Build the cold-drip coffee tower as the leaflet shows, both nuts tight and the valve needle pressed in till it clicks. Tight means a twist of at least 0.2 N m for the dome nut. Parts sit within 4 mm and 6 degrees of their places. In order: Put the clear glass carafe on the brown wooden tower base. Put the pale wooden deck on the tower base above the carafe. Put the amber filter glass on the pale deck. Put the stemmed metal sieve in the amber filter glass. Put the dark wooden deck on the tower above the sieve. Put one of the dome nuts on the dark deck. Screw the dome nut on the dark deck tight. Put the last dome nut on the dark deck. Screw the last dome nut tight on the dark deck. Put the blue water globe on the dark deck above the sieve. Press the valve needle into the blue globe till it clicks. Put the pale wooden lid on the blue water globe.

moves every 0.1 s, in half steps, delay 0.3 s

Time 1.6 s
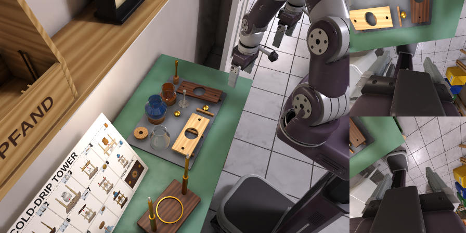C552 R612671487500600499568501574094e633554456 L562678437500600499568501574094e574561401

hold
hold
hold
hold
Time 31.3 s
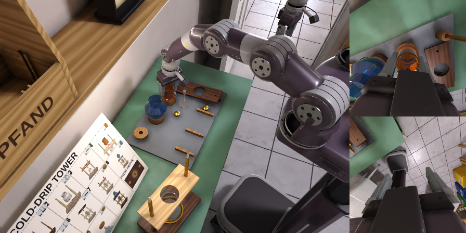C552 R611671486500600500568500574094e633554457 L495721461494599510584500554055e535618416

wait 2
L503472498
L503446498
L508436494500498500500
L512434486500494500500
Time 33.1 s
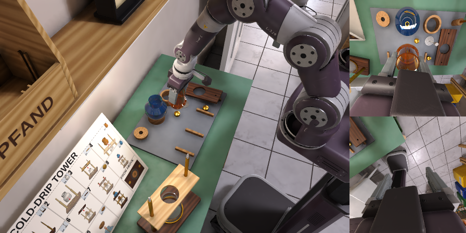C552 R611671486500600500568500574094e633554457 L504688421489599509554499584055e543574393

L482480391497468500500
L482480391497468500500
Re502500499 L485480392498468501500e495480445
L488480392498470504500
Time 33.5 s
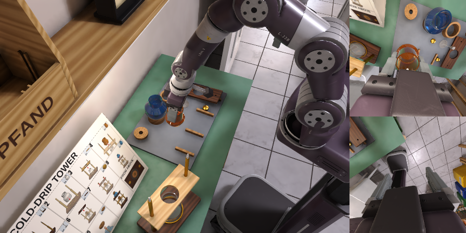C552 R611671486500600500568500574094e633554457 L501684398489599506531498595055e542568380

L494484393497470505500
L500486390498470507500
L504488389499472508500
L505488391498474507500
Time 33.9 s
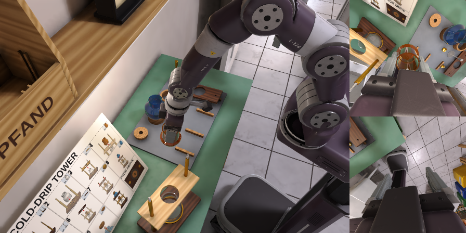C552 R611671486500600500568500574094e633554457 L497680374487599503509498600055e542564367

L505492397497482505500
L505496407497488502500
L507502428496494501500
L509506450
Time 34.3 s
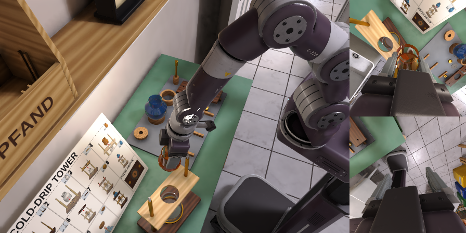C552 R611671486500600500568500574094e633554457 L497678354482598500490498599055e545562355

L505510471
L502510483
L501508492
L502506499
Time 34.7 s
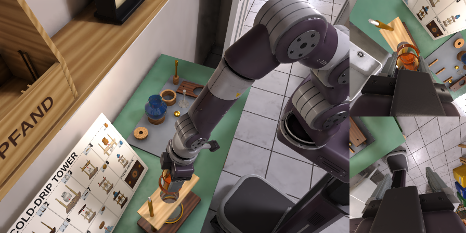C552 R611671486500600500568500574094e633554457 L498678335480598497483499598055e546563347

L503502500
hold
L503498500
hold
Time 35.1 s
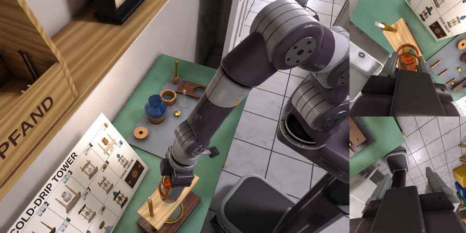C552 R611671486500600500568500574094e633554457 L498680333480598496482500598055e544564346

hold
hold
hold
L504498502
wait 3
L503496500
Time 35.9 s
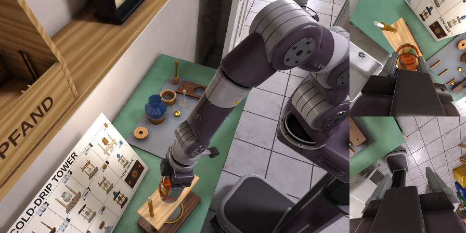C552 R611671486500600500568500574094e633554457 L498681333480598496482500598055e544565346

hold
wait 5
L500504500
L497508500
L499510498
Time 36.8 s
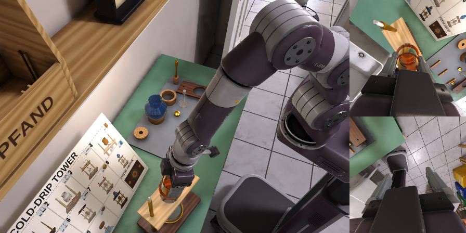C552 R611671486500600500568500574094e633554457 L498681333480598496483500598055e544564346

L502510499
L503510500
L503510500499500498500
L500514500501500494500
